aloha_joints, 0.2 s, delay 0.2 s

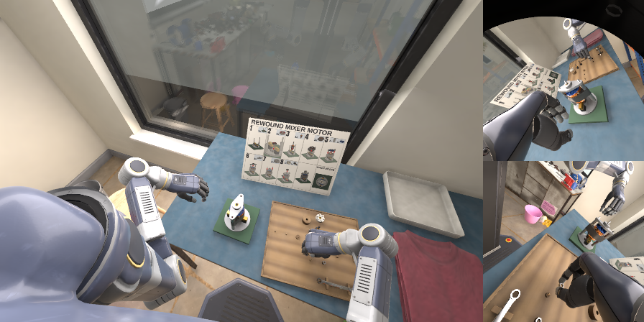R joints 4 0 6 93 36 -102 -100, 333 -147 58, 0 0 -100, -9 100 0, 0, tips 15 37 124, 16 57 125, 6 44 67, -10 40 59, -21 40 53. L joints 48 8 -2 99 52 -114 -89, 350 286 154, 10 -18 -98, -46 87 -21, 19, tips 15 -30 125, 21 -64 125, 4 -65 126, -12 -65 122, -28 -67 109. Torso joints 709. Base. Camera 104 26 765, 60 22 -77, 34 -94 0
[0.838, 0.133, -0.035, 1.729, 0.910, -1.992, -1.553, 0.20, 0.015, -0.030, 0.125, 0.021, -0.064, 0.125, 0.004, -0.065, 0.126, -0.012, -0.065, 0.122, -0.028, -0.067, 0.109, 0.064, 0.006, 0.109, 1.624, 0.631, -1.773, -1.746, 0.00, 0.015, 0.037, 0.124, 0.016, 0.057, 0.125, 0.006, 0.044, 0.067, -0.010, 0.040, 0.059, -0.021, 0.040, 0.053, 0.709, 0.000, 0.000, 0.000]

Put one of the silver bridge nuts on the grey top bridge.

[0.838, 0.133, -0.035, 1.729, 0.910, -1.992, -1.553, 0.20, 0.015, -0.030, 0.125, 0.021, -0.064, 0.125, 0.004, -0.064, 0.126, -0.012, -0.066, 0.122, -0.027, -0.067, 0.109, -0.065, 0.107, -0.007, 1.657, 0.654, -1.754, -1.506, 0.00, 0.016, 0.044, 0.122, 0.017, 0.051, 0.123, 0.006, 0.044, 0.065, -0.010, 0.041, 0.058, -0.021, 0.041, 0.052, 0.709, 0.000, 0.000, 0.000]
